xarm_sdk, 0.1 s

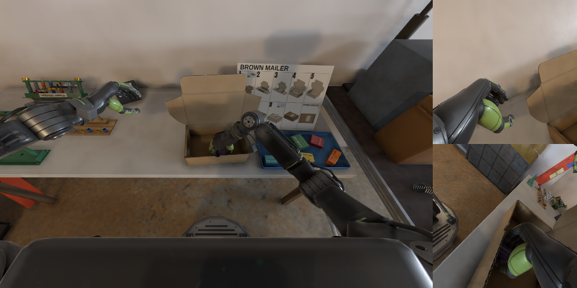R 433 -21 731, 0 1 -100, -8 100 1, 30, tips 15 22 124, 21 67 125, 4 68 125, -13 68 122, -28 64 109. L 493 274 969, 46 -43 -78, -85 1 -52, 33, tips 15 -23 124, 21 -70 126, 4 -70 125, -12 -70 122, -28 -72 109. Base. Head 0 55. Camera 94 2 1299, 57 0 -82, 0 -100 0
right.set_servo_cartesian([433.3, -20.8, 730.7, 179.7, 0.0, -175.2])
right.set_gripper_position(269)
right.move_thumb(14.9, 22.0, 124.2)
right.move_index(20.8, 67.2, 125.5)
right.move_middle(4.2, 67.7, 125.1)
right.move_ring(-12.5, 67.8, 121.6)
right.move_little(-27.8, 64.0, 109.2)
left.set_servo_cartesian([493.4, 273.8, 969.3, -146.2, -21.1, -104.4])
left.set_gripper_position(288)
left.move_thumb(15.0, -22.8, 124.4)
left.move_index(21.0, -70.3, 125.5)
left.move_middle(4.1, -70.4, 124.9)
left.move_ring(-12.1, -70.2, 121.7)
left.move_little(-27.6, -72.5, 109.4)
base.move(0.0, 0.0, 0.0)
head.move(0.1, 55.0)

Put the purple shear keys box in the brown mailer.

right.set_servo_cartesian([433.1, -21.0, 730.7, 179.7, 0.0, -175.2])
right.set_gripper_position(134)
right.move_thumb(15.6, 33.5, 122.2)
right.move_index(20.6, 60.7, 124.0)
right.move_middle(4.6, 64.4, 124.0)
right.move_ring(-12.4, 66.4, 121.3)
right.move_little(-27.8, 63.9, 109.2)
left.set_servo_cartesian([494.0, 273.8, 969.7, -146.2, -21.1, -104.2])
left.move_thumb(15.5, -22.4, 123.8)
left.move_ring(-12.1, -69.7, 121.2)
left.move_little(-27.7, -72.6, 109.4)
head.move(0.0, 55.0)
